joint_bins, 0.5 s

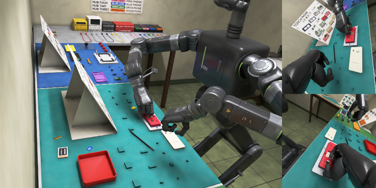R joints 69 41 -83 108 98 -60 -27, 347 -53 21, -23 -1 -97, 1 100 -2, 14, tips 18 26 106, 17 68 108, 6 43 74, -10 40 66, -21 39 60. L joints 53 72 -52 129 80 -60 2, 379 216 108, 0 0 -100, -65 76 0, 4, tips 17 -33 107, 18 -61 108, 6 -43 74, -10 -40 66, -21 -39 59. Torso joints 279. Base. Camera 815 792 634, -39 -79 -47, -92 38 12

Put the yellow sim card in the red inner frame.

132 130 136 102 161 86 57 25 128 130 128 128 126 128 128 128 128 128 128 129 128 128 128 128 128 128 128 128 128 128 10 128 128 128 128 128 128 128 128 128 128 128 128 128 128 128 128 128 128 128
